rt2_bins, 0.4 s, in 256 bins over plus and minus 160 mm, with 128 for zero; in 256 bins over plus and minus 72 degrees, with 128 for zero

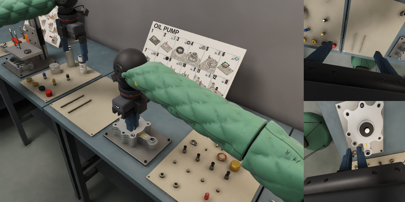R 626 -8 888, 0 0 -100, 100 0 0, 14. L 699 361 983, -1 0 -100, 0 -100 0, 110. Base. Camera 251 -380 1388, 62 50 -61, 64 -77 3

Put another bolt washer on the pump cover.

0 130 184 124 128 128 128 228 128 128 128 128 128 128 0 128 128 128
